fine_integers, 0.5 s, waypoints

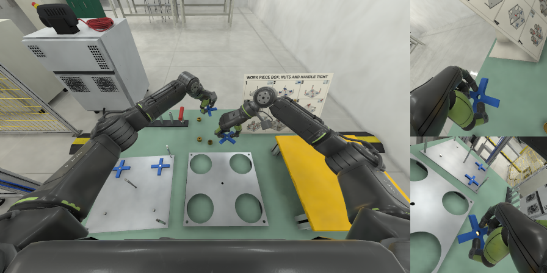R 465 -98 120, -1 2 -100, -3 100 2, 13, tips 17 27 107, 17 65 109, 6 45 63, -10 42 56, -22 42 51. L 640 -22 120, -1 -1 -100, -79 61 0, 13, tips 17 -27 107, 17 -65 108, 6 -45 63, -10 -42 56, -22 -41 51. Base. Head 0 52. Camera 103 -6 590, 62 0 -79, 0 -100 0
46460,-9792,12046,425,-31362,-237,1284,1744,2717,10685,1733,6518,10852,624,4484,6269,-1002,4246,5592,-2192,4193,5070,63990,-2211,12019,13810,-28079,108,1310,1705,-2678,10716,1743,-6488,10817,648,-4489,6282,-1029,-4195,5630,-2158,-4130,5098,0,0,0,-12,9022

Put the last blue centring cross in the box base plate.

46456,-9769,12067,418,-31372,-208,0,1738,3254,10439,1848,5810,10556,625,4455,6335,-1014,4267,5576,-2155,4194,5060,63881,-2197,12018,13809,-28078,100,0,1714,-3291,10439,1870,-5750,10495,647,-4490,6273,-1052,-4219,5605,-2117,-4128,5090,-7669,11242,25,-8,9020
